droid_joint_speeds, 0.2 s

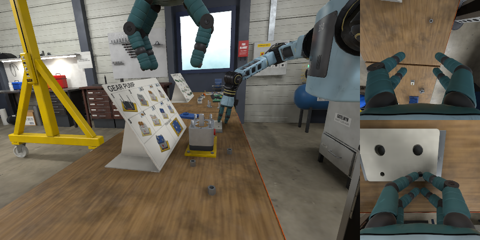R joints 92 73 -115 120 -110 60 -50, 430 -287 28, 21 4 -98, 22 -98 1, 7, tips 19 -10 131, 19 13 131, -19 8 131, -19 -8 131. L joints 121 81 -92 110 -75 114 -131, 379 376 310, 0 0 -100, -96 -27 0, 57, tips 18 37 131, 19 -36 131, -19 -37 131, -19 37 131. Torso joints 755. Base. Camera 254 627 294, 41 -87 -27, -91 -41 -5

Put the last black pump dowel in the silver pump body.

[0.00, 0.00, 0.00, 0.00, 0.00, 0.00, 0.00, 0.96, 0.000, 0.014, -0.003, 0.000, -0.011, -0.003, 0.000, 0.004, -0.004, 0.000, -0.004, -0.004, 0.00, 0.00, 0.00, 0.00, 0.00, 0.00, 0.00, 0.48, 0.000, 0.000, 0.000, 0.000, 0.000, 0.000, 0.000, 0.000, 0.000, 0.000, 0.000, 0.000, 0.000, 0.000, 0.000, 0.00]
